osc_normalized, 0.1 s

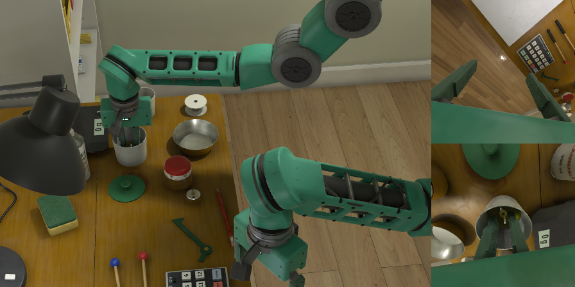R 330 -613 27, 0 -1 -100, 80 -60 1, 22. L 476 -4 253, 0 0 -100, 0 -100 0, 104. Base. Camera 969 463 1205, -47 -56 -69, -76 65 -1

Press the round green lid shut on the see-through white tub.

[0.004, 0.005, 0.112, 0.000, 0.000, 0.000, 0.59, 0.000, 0.000, 0.000, 0.000, 0.000, 0.000, -1.00, 0.000, 0.000, 0.000]
